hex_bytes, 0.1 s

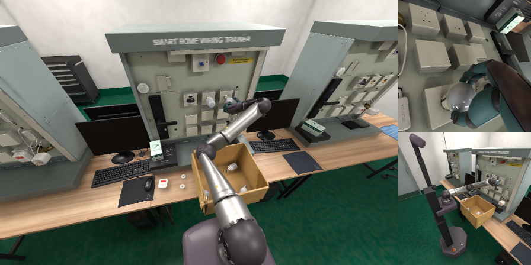R 196 435 739, -20 0 98, -65 74 -14, 51, tips 14 13 124, 24 79 126, 7 80 126, -10 40 66, -21 39 60. Base. Head -12 43. Camera 950, 0 68 73, 100 0 0

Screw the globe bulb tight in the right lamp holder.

7F77F77FE8147EDA5D9C98088508017F67E78018017DF8048008007E67FD8017E6800800800800800
